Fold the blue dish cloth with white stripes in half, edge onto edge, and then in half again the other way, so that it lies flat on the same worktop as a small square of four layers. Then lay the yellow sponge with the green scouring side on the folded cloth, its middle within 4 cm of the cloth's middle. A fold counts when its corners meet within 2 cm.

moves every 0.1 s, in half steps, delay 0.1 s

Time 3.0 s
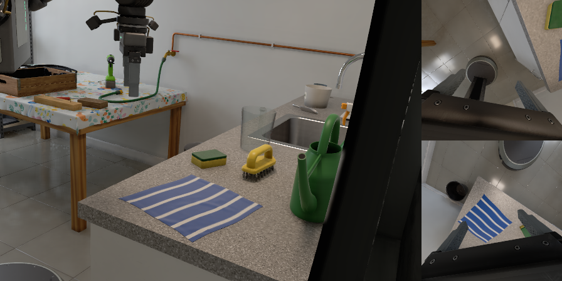C518 R459547473500600500469500595110e411441451 L436549571500600500531500405110e405464623

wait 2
R501498497502500499500
R503496492503500497500
R507492485505500496500
R507490478507500495500
R508488471508498493500
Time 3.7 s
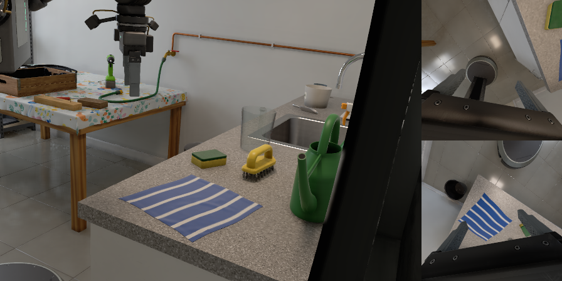C518 R461546471502600503469498595110e409442448 L436549571500600500531500405110e405464623

R511490466512498491500
R512490463513498489500
R512490459515496488500
R513492456517494487500e459538437
R513498456518494487500e459548432
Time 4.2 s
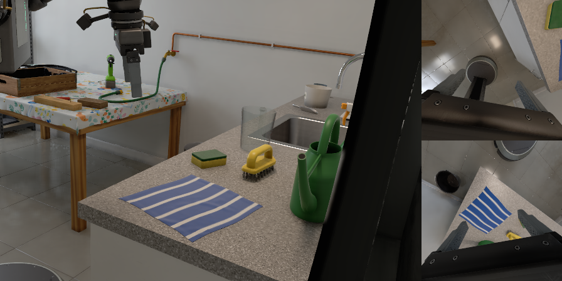C518 R463543462511598514466490594110e401446437 L436549571500600500531500405110e405464623

R511504457520492484500e458556430
R512510459521490481500e460562434
R513518467521488481500e463574437
R516526475523486481500e471586441
R520532486524484478500e477596445
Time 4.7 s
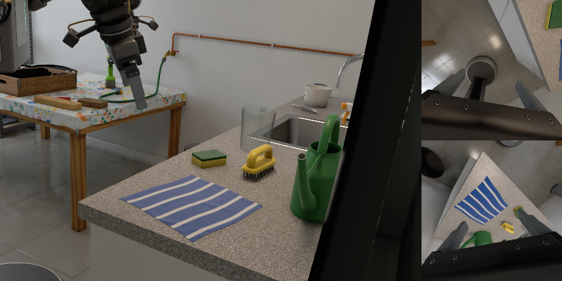C518 R467546452523591533456479587110e390461419 L436549571500600500531500405110e405464623

R525538497523480476500e484600453
R528544513523476476500e498610462
R536548531522474474500e511614472
R543546550522472472500e524614484
R548544569520468469500e538612498
